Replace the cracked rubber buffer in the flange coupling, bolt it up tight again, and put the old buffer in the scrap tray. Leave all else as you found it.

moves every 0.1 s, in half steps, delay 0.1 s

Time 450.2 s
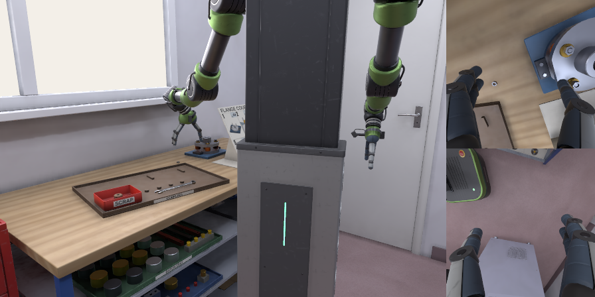C514 R657599601500600500536500593126t500425646i512574647m488574647e635512541 L457587664497600508591500542125t500572646i512430646m488429647e480514577

L562512516
L535506485
L511502459
L502498448
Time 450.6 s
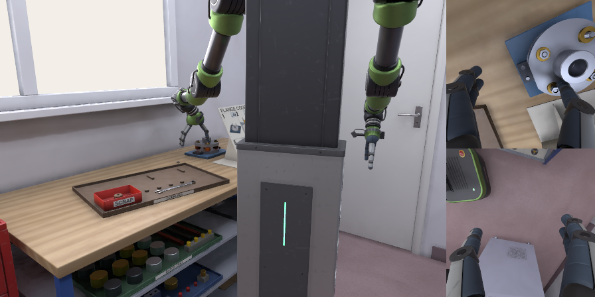C514 R658599601500600500536500593126t500425646i512574647m488574647e635512541 L466589667496600508591500542126t500575644i512430646m488429647e484517575

L480494445
L456490455t500493502
L443488494t500492503
L456492538
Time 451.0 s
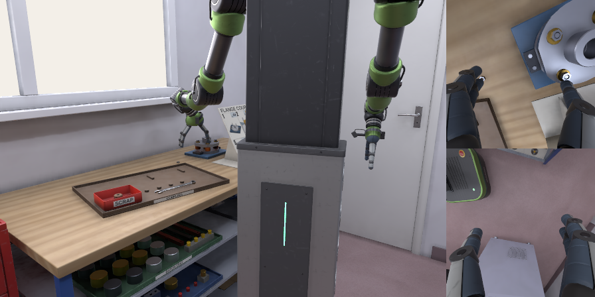C514 R658599601500600500536500593126t500425646i512574647m488574647e635512541 L462588660496600508591500542126t500573645i512430646m488429647e483520570

L505498559t500500501
L551504553t500502499
L559508517t500502499
L536504484
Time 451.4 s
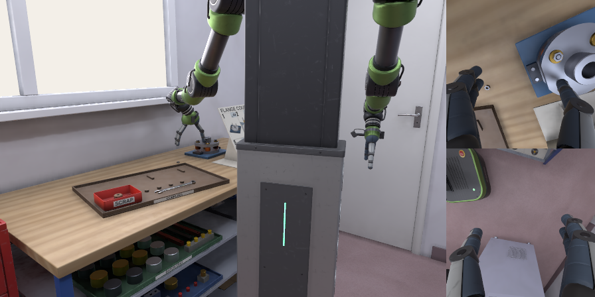C514 R657599601500600499536500593126t500425646i512574647m488574647e635512542 L463588668497600507591500542124t500571646i512430646m488429647e483514578

L513500458
L501498447
L480496445
L455490456t500494503
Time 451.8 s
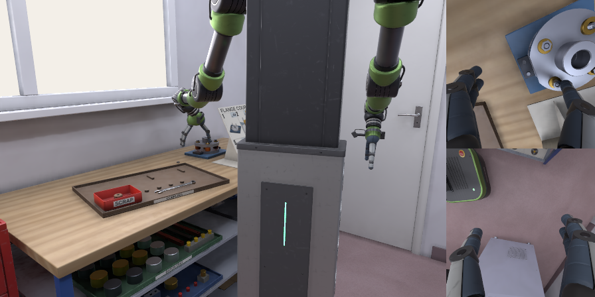C514 R658599601500600500536500593126t500425646i512574647m488574647e635512541 L466589663497600508591500542126t500577643i512430646m488429647e485520571

L443488497t500493503
L456490538
L505498559t500499500
L551504553t500501499
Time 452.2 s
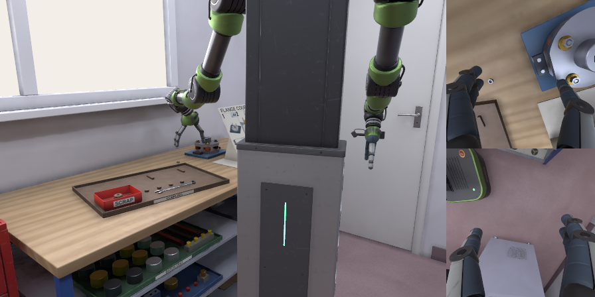C514 R657598601500600500536500593126t500425646i512574647m488574647e635512542 L458587663497600508591500542124t500570646i512430646m488429647e481515576

L558508518
L536504484
L513500458
L502498448t500501500
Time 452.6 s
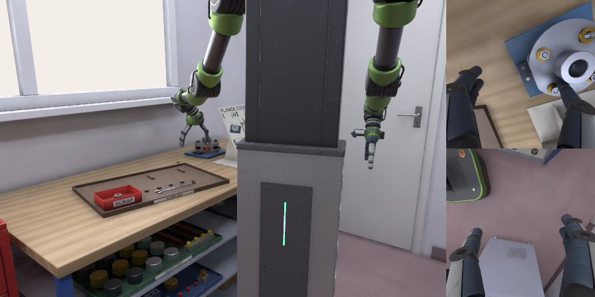C514 R658599601500600500536500593126t500425646i512574647m488574647e635512541 L465589667496600508591500542126t500573645i512430646m488429647e484517575

L480496445
L455490456t500494503
L445488496t500493503
L456490538
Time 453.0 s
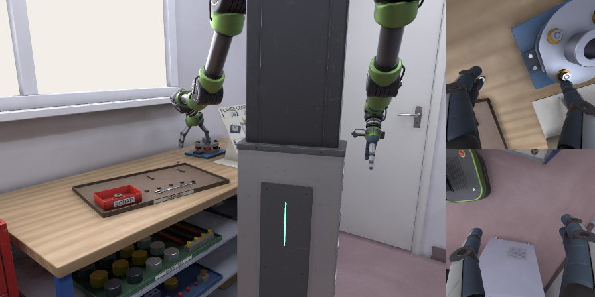C514 R657599601500600500536500593126t500425646i512574647m488574647e635512541 L462588660497600508591500542126t500573645i512430646m488429647e483520570

L506498558t500499500
L551504553
L559508517t500501500
L535504485t500501500
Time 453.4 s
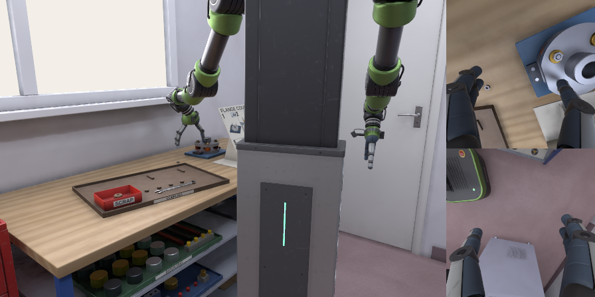C514 R657599601500600499536500593126t500425646i512574647m488574647e635512542 L463588668497600507591500542124t500571646i512430646m488429647e483514578

L513500458
L501498447
L480496445
L455490456t500494502
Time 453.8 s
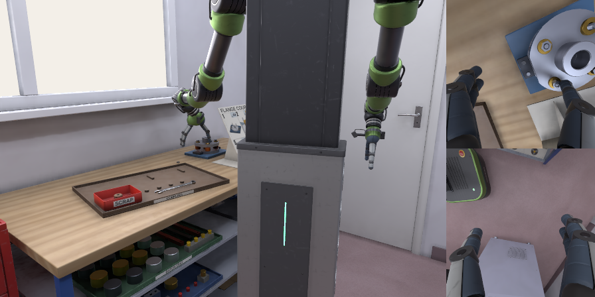C514 R658599601500600500536500593126t500425646i512574647m488574647e635512541 L466589663497600508591500542126t500577644i512430646m488429647e485520571

L443488497t500493502
L456490538
L506498558t500499500
L552504551t500501500
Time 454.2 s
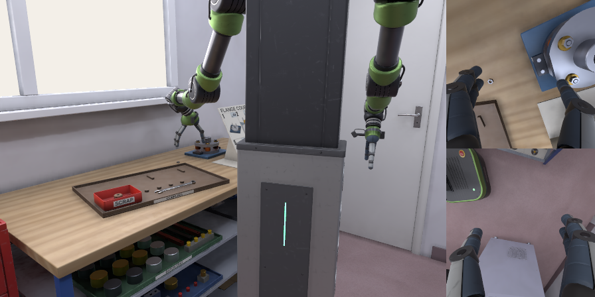C514 R657598601500600500536500593126t500425646i512574647m488574647e635512542 L458587664497600508591500542123t500570646i512430646m488429647e481515576

L559508517
L535504485t500501500
L511500459
L501498447
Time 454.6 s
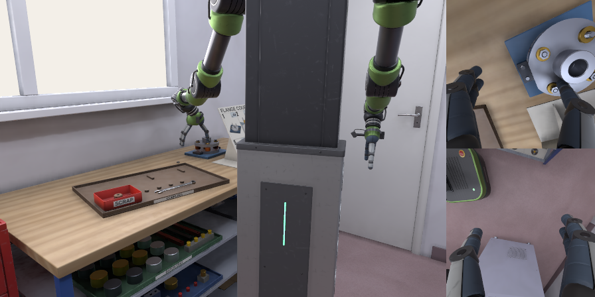C514 R658599601500600500536500593126t500425646i512574647m488574647e635512541 L465589667496600508591500542126t500572645i512430646m488429647e484517575

L480496445
L456492455
L445488496t500493503
L456490538
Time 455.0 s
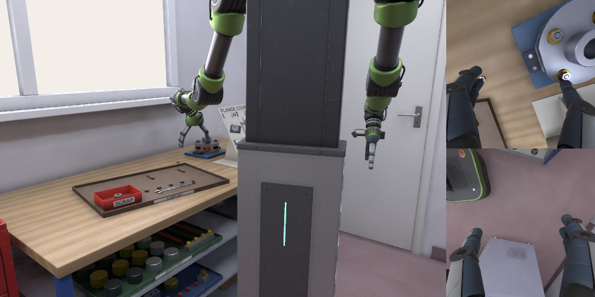C514 R657599601500600500536500593126t500425646i512574647m488574647e635512541 L462588660497600508591500542126t500573645i512430646m488429647e483520570

L505496559t500499500
L551504553
L559508517t500501499
L536504484t500501500
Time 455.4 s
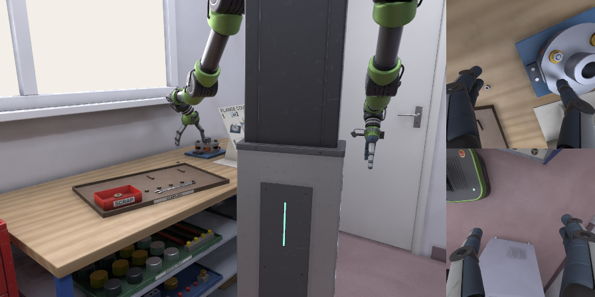C514 R657599601500600499536500593126t500425646i512574647m488574647e635512542 L463588668497600507591500542124t500571646i512430646m488429647e483514578

L513500458
L501498447t500501500
L480496445
L455492456t500494502
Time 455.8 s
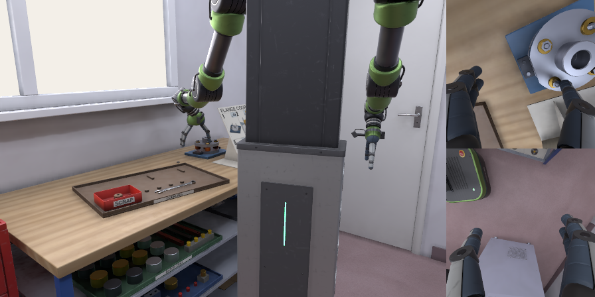C514 R658599601500600500536500593126t500425646i512574647m488574647e635512541 L466588663497600508591500542126t500577644i512430646m488429647e485520571

L445488498t500494502
L458490539
L506498558t500499500
L552506551t500501500
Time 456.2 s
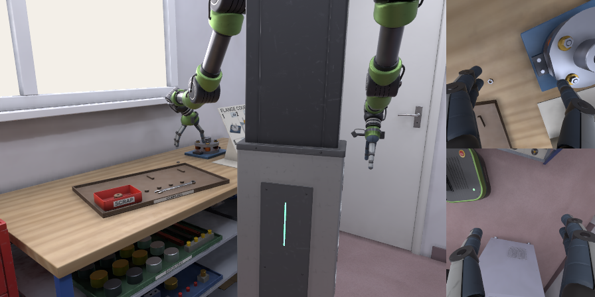C514 R657598601500600500536500593126t500425646i512574647m488574647e635512542 L458587664497600508591500542124t500571646i512430646m488429647e481515576

L559508517
L535504485
L510500458
L501498447
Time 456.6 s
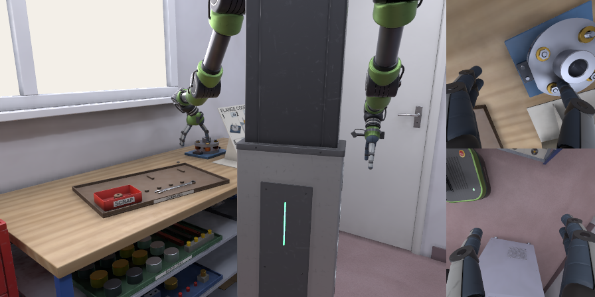C514 R658599601500600500536500593126t500425646i512574647m488574647e635512541 L466589667496600508591500542126t500575644i512430646m488429647e484517575

L480494445
L456490455t500493502
L444484478t500493502
L451484500t500497501
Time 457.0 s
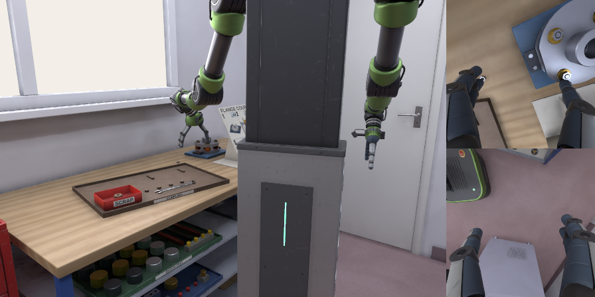C514 R657599601500600500536500593126t500425646i512574647m488574647e635512541 L462588659497600508591500542125t500572645i512430646m488429647e484521570

L467486509t500501500
L483490507
Lt500501500
L500494497
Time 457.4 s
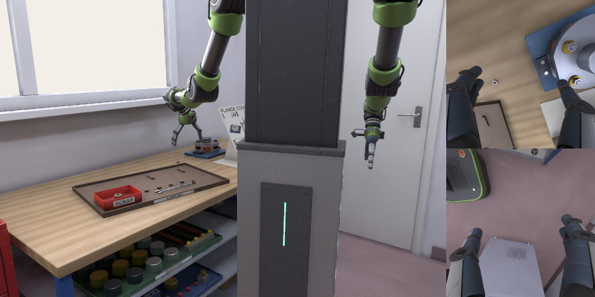C514 R657599601500600500536500593126t500425646i512574647m488574647e635512541 L456586661497600508591500542125t500572645i512430646m488429647e481518572

hold
hold
hold
hold
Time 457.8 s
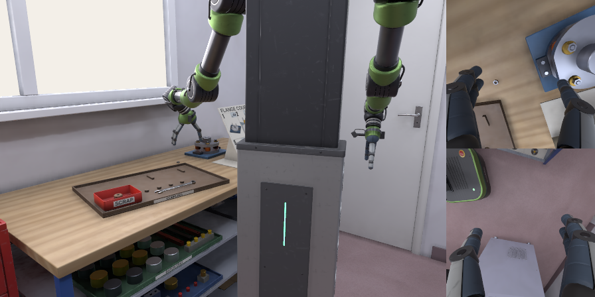C514 R657599601500600500536500593126t500425646i512574647m488574647e635512541 L456586661497600508591500542125t500572646i512430646m488429647e481518572

hold
hold
L502490497t500496500i500505500m500504500
L501484496500504500500t500488500i500512500m500511500
L499480494500514503500i500512500m500511500
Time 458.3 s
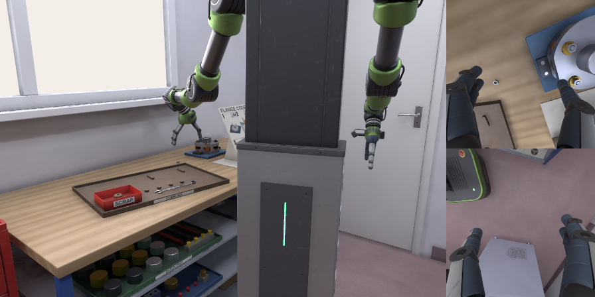C514 R657599601500600500536500593126t500425646i512574647m488574647e635512541 L456585661497600508591500542120t500569646i512433647m488432647e481518572

L497480493499524504500t500489500i500512500m500510500
L499486492499534504500t500489500i500512500m500510500
L499494492498540503500t500489500i500512500m500511500
L498500489497544505500t500489500i500512497m500510500
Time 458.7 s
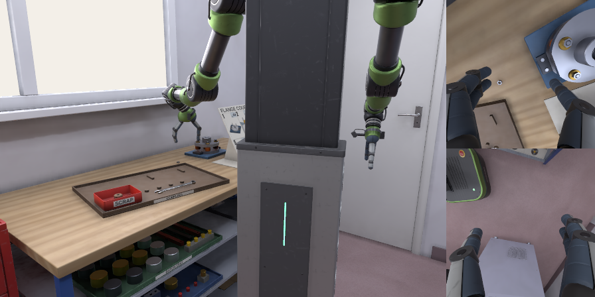C514 R657599601500600500536500593126t500425646i512574647m488574647e635512541 L456583660496600508596502528090t500554646i512449647m488446647e480516574

L497502491497546505500t500489495i500512491m500511496
L498502489498548506500t500489491i500513486m500511492
L498502489498548506500t500487485i500512488m500512486
L498502489499546504500t500489488i500511492m500511487
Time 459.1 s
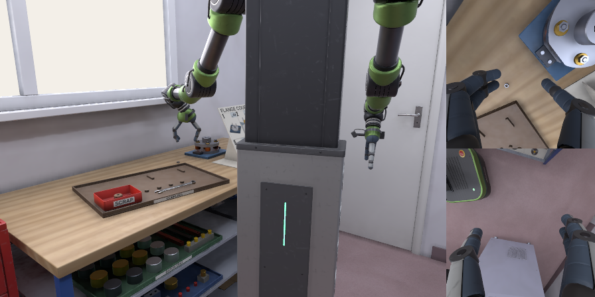C514 R657599601500600500536500593126t500425646i512574647m488574647e635512541 L455584659495600508600505501059t500540640i512466636m488461641e478513578

L497502491499546504500t500489493i500510497m500511492
L497502491499546504500t500490497i500506499m500510497
L497502491500548507500t500494499i500505500m500510499
L497502491501546506500t500494499i500505500m500506499
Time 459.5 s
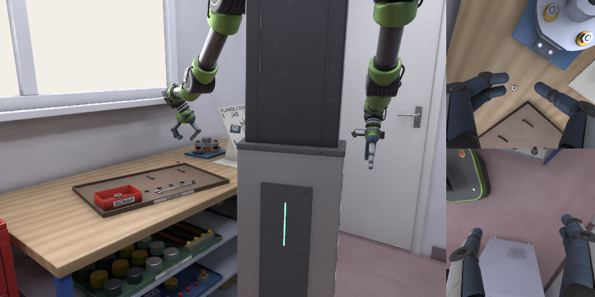C514 R657599601500600500536500593126t500425646i512574647m488574647e635512541 L454585658494599509596508474034t500526630i512476631m488474631e478509581

L498502489501546506500t500497500i500502500
L496504488501546506500t500494497i500504498m500503498
L496502488501548506500t500497500i500502500m500503500
L495504489501548506500t500495498i500505499m500504499
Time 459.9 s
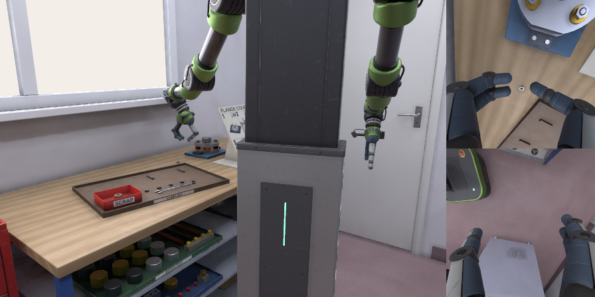C514 R657599601500600500536500593126t500425646i512574647m488574647e635512541 L453586656494599512583512446023t500520628i512481630m488480630e478508582

L497504491502546504500t500500502i500500501m500501501
L497504491502546504500t500501501
L496504488500546503500
L496502488500548503500
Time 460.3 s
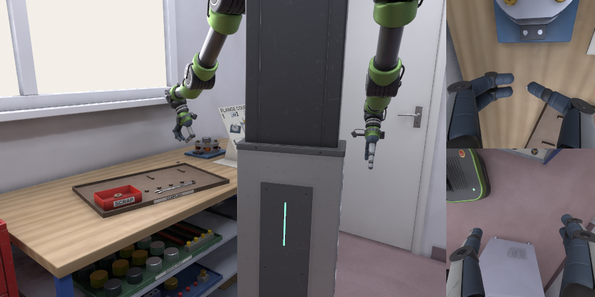C514 R657599601500600500536500593126t500425646i512574647m488574647e635512541 L452587656495599515568514428021t500520629i512481631m488481630e478507584

L496502488500548503500
L498504489500546503500
L498504489500546503500
L498504489500546503500
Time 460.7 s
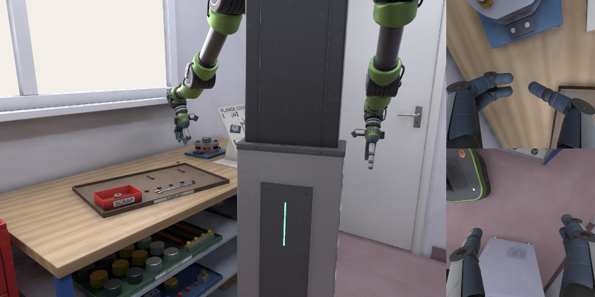C514 R657599601500600500536500593126t500425646i512574647m488574647e635512541 L451588654499599516542515410022t500520629i512481631m488481631e479506584

L496504488502548501500
L496504488502548501500
L496504488500546503500
L498502486500546503500
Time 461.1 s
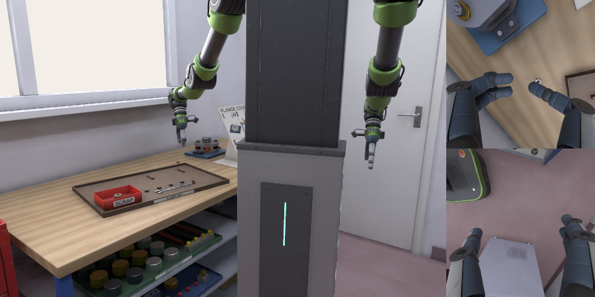C514 R657599601500600500536500593126t500425646i512574647m488574647e635512541 L451589653502599517518516403022t500520629i512481631m488481631e480507584

L498502486499546502500
L496502488499548502500
L496502488499548502500
L498504486499546502500
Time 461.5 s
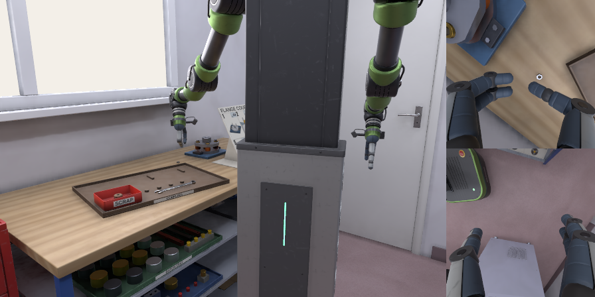C514 R657599601500600500536500593126t500425646i512574647m488574647e635512541 L450590651506599515491516402022t500520629i512481631m488481631e481509583

L498504486498546503500
L498502486498546503500
L499502487498548503500
L499504487498548503500
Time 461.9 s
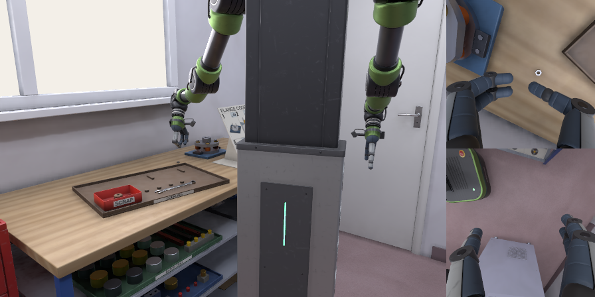C514 R657599601500600500536500593126t500425646i512574647m488574647e635512541 L449591649508599512464514408022t500520629i512481631m488481631e483512581

L499504487498546503500
L496504488499546504500
L498504486498546503500
L496504488499546504500
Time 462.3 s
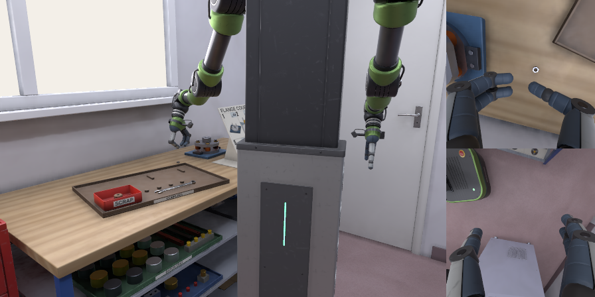C514 R657599601500600500536500593126t500425646i512574647m488574647e635512541 L449592648510599508440512421022t500520629i512481631m488481631e485515578

L496504488499546504500
L498506489499546504500
L498506489498548506500
L498506489498548506500
